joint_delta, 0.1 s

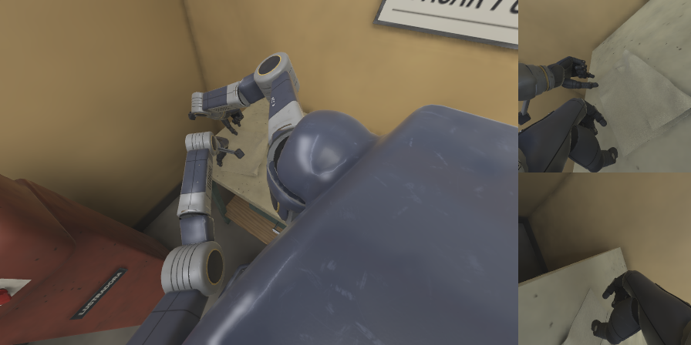R joints 48 89 -121 58 63 -80 80, 506 -534 904, -40 -17 -90, 38 -93 1, 26, tips 15 19 124, 15 75 125, 6 43 74, -10 40 66, -21 39 60. L joints -62 62 21 33 -14 -55 -20, 443 -355 906, 13 4 -99, -39 92 -1, 26, tips 15 -19 124, 15 -75 125, 7 -44 74, -9 -41 66, -21 -39 60. Torso joints 613. Camera 73 -63 1462, 31 -47 -83, -84 -55 0

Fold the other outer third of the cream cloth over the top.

R486481501471496510489501t500500500i500500500m500500500r500500500l500500500 L513505517468522519504500t500500500i500500500r500500500l500500501
